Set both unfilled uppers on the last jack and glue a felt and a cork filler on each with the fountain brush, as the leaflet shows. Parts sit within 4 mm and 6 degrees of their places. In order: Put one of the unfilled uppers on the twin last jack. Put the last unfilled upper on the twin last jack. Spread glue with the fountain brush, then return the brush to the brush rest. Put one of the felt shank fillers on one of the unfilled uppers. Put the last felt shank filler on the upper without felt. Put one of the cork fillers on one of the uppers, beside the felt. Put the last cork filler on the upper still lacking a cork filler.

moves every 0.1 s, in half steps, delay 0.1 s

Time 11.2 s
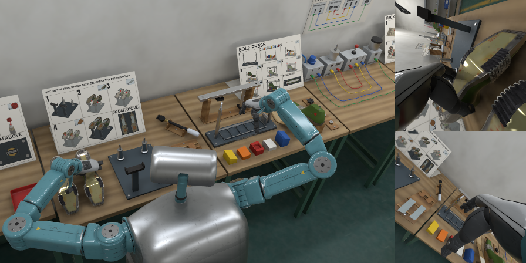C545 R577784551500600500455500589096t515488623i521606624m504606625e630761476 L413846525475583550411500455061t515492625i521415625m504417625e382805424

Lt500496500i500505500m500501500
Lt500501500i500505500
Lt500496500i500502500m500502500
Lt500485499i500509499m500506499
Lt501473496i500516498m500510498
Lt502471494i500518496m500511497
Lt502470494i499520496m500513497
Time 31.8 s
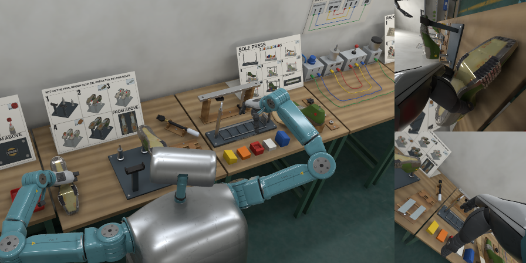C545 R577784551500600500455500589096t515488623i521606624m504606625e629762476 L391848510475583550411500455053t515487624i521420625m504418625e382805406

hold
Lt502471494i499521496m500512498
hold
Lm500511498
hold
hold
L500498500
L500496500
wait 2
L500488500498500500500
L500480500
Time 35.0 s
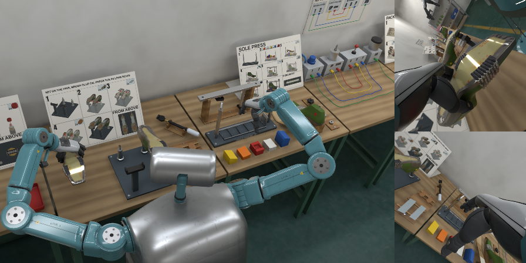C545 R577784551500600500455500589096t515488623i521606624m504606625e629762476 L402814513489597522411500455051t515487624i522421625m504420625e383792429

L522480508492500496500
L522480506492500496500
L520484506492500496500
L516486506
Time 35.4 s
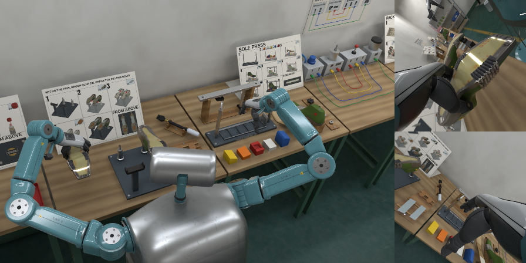C545 R577784551500600500455500589096t515488623i521606624m504606625e629762476 L407811515492599515411500455051t515487624i522421625m504420625e384789435

L510490504498500498500
L504494500
hold
hold
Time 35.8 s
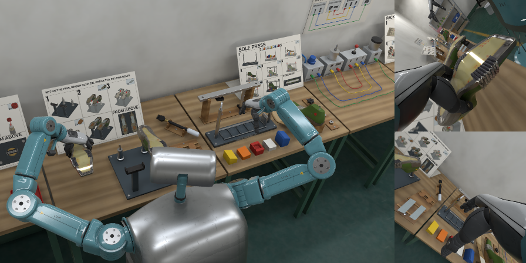C545 R577784551500600500455500589096t515488623i521606624m504606625e629762476 L409809516494599512411500455051t515487624i521421625m504420625e385789437

Lt502470493
hold
L504496502
L512496504502500502500
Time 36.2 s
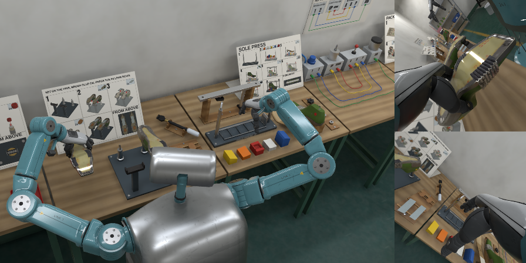C545 R577784551500600500455500589096t515488623i521606624m504606625e629762476 L409809516494599512411500455051t515487624i521421625m504420625e385789437

L520496508
L526496511504498502500
L530496513506498502500
L534496515506500502500
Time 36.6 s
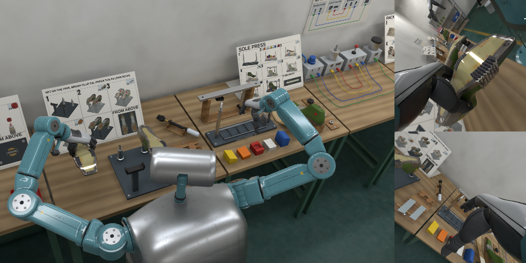C545 R577784551500600500455500589096t515488623i521606624m504606625e629762476 L413809517493599514411500455051t515487624i521421625m504420625e385788438

L536496517504500502500
L538496517504500502500
L540496517504500502500
L540496519504498502500
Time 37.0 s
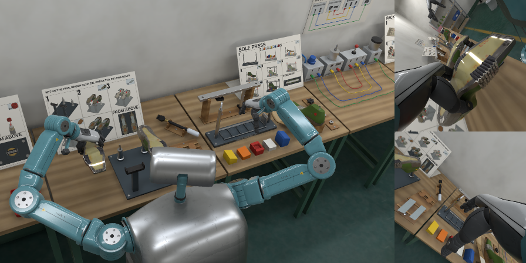C545 R577784551500600500455500589096t515488623i521606624m504606625e629762476 L421809521491598517411500455051t515486624i522421625m504420625e386788441

L542496519504498502500
L546494519t503470493m500511497
L548494521
L548496523
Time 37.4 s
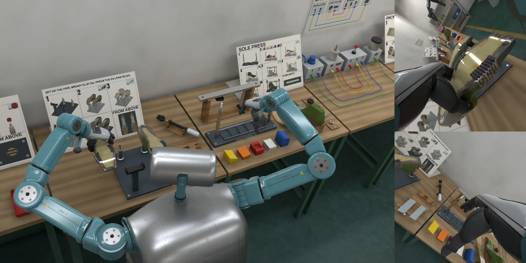C545 R577784551500600500455500589096t515488623i521606624m504606625e629762476 L430809525490598519411500454051t515486624i522421625m504420625e389787446

L547500525
L547500525
L545500525
L540500521e519488526
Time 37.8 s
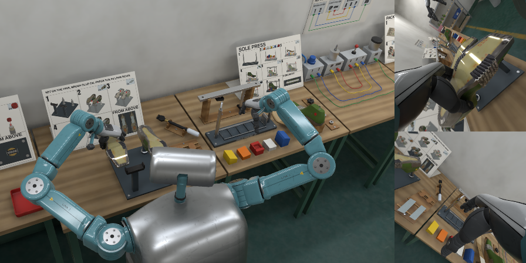C545 R577784551500600500455500589096t515488623i521606624m504606625e629762476 L440809531490598519411500454051t516487624i521421625m504420625e392785453

L536502517
L530502515
L526508513
L522516510502500500500
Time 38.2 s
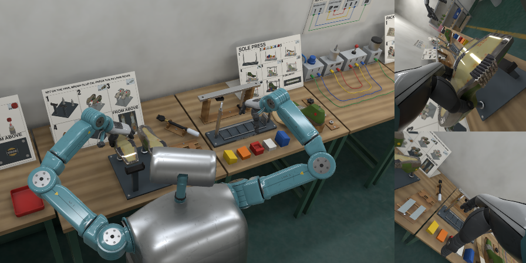C545 R577784551500600500455500589096t515488623i521606624m504606625e629762476 L448810535490598519411500454051t516486624i521421625m504420625e396784458

L518520506
L514518504
L510512502t500470493
L506504500502502500500
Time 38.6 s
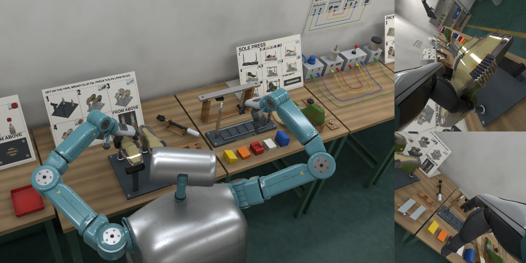C545 R577784551500600500455500589096t515488623i521606624m504606625e629762476 L452815537490597520411500454051t517486624i521421625m504420625e397785460

hold
hold
hold
hold
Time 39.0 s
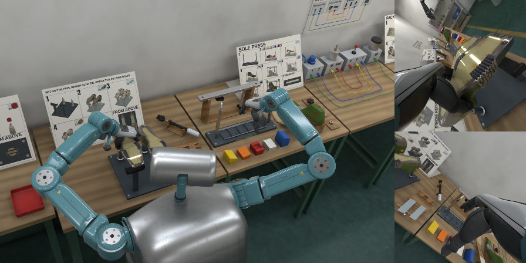C545 R577784551500600500455500589096t515488623i521606624m504606625e629762476 L453816537490597521411501454051t516486624i521421625m504420625e397786460

hold
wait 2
L500496498500500502500
L498496498498502504500
L498498500
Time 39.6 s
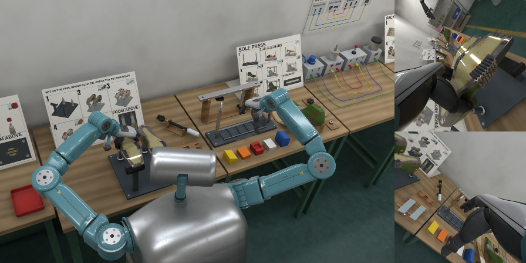C545 R577784551500600500455500589096t515488623i521606624m504606625e629762476 L452816537489597520411500455051t516486624i521421625m504420625e397786460

L498498500498502502500
L498502498
L500504498
L500508498
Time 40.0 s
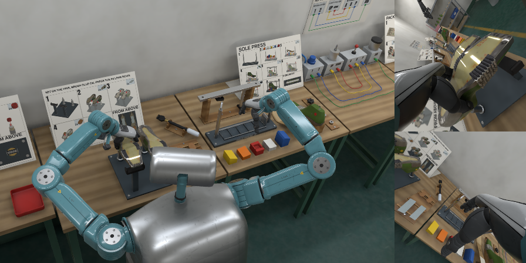C545 R577784551500600500455500589096t515488623i521606624m504606625e629762476 L452817537488597519410498456051t516486624i521421625m504420625e398786461

L500506498
L500506500
L500504500
L502504500
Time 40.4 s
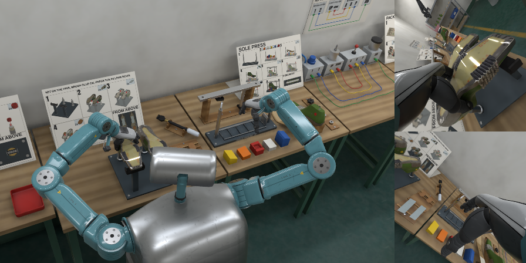C545 R577784551500600500455500589096t515488623i521606624m504606625e629762476 L452819537488597519410498456051t515486624i522421625m504420625e397787461

L500502500
L500502500
L500504500
hold
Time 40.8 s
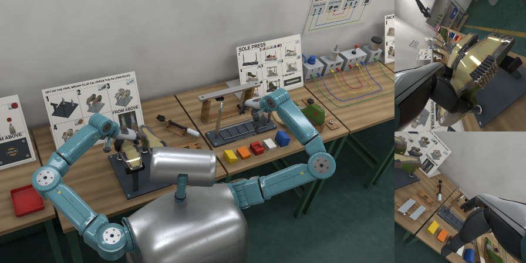C545 R577784551500600500455500589096t515488623i521606624m504606625e629762476 L452820537488597519410498456051t515486624i522421625m504420625e397787461

hold
L500498500
hold
hold
hold
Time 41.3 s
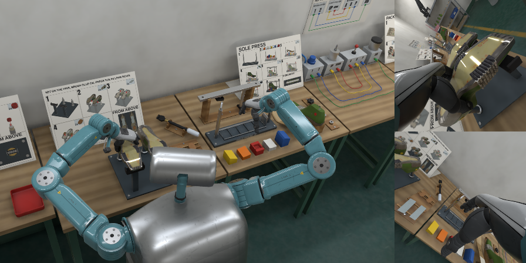C545 R577784551500600500455500589096t515488623i521606624m504606625e629762476 L452821537488597519410498456051t515486624i522421625m504420625e397788461

L502500498
L502506498
L500508500
L500506500
L500506500
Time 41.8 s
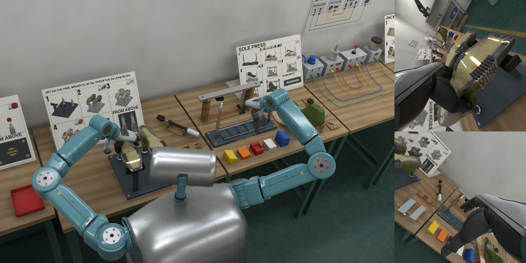C545 R577784551500600500455500589096t515488623i521606624m504606625e629762476 L452822537488597519410498456051t515486624i522421625m504420625e397789461

L502506498
L502504498
L500504498
hold
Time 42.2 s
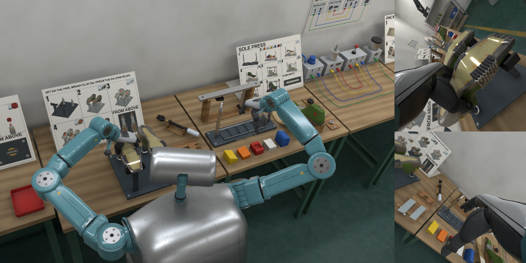C545 R577784551500600500455500589096t515488623i521606624m504606625e629762476 L452824537488597519410498456051t515486624i522421625m504420625e397789461

L500502500
hold
L500500500
hold
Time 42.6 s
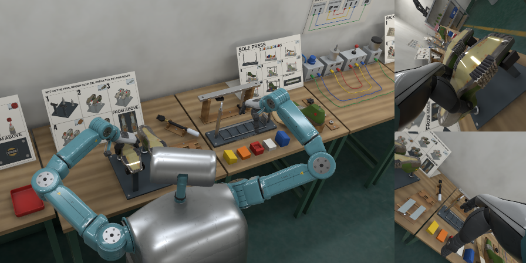C545 R577784551500600500455500589096t515488623i521606624m504606625e629762476 L452825537488597520410498456052t515487624i522421625m504420625e397790461

hold
L500500498t500485498i500510499m500506499
Lt501500500i500501500m500501500
Lt500501500i500499500m500499500
L500498500t500501500i500498500m500498500
Lt500501500i500498500m500498500
L500494500t500502500i500498500m500497500
L500484498t500508500i500492500m500492500
L500472498t500512500i500487500m500487500
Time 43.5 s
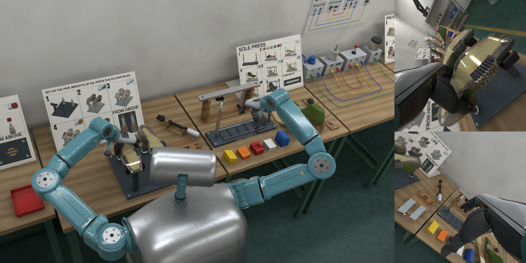C545 R577784551500600500455500589096t515488623i521606624m504606625e629762476 L452825537488597519410498456058t515490625i522418625m504417625e397790461

L500464500t500512500i500487500m500487500
L500458500m500493500
L500456500
L498454500i499500500
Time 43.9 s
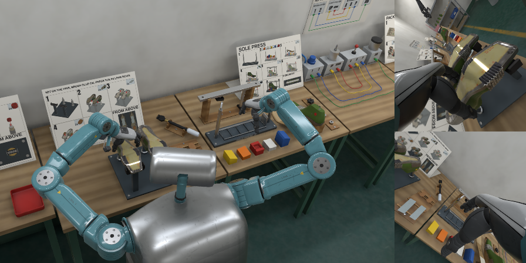C545 R577784551500600500455500589096t515488623i521606624m504606625e629762476 L452817537488597519410498456085t515503625i522403625m504403625e398786461

L498456500
L496458498t500499500
L488460494500496498500
L478460488498494498500
